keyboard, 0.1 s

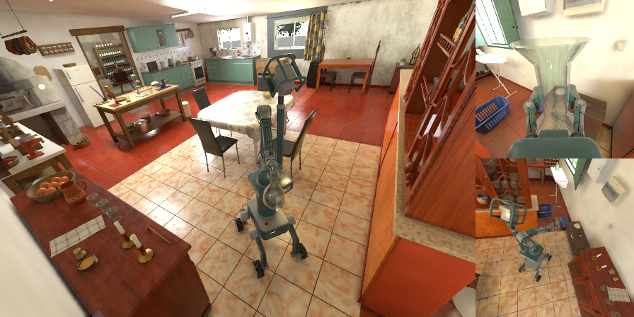R 120 660 767, -1 0 -100, -100 -1 1, 37. Base. Camera 1000, -6 56 83, 99 10 0

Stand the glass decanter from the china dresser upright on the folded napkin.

> x10 B -11 -31 -2.1
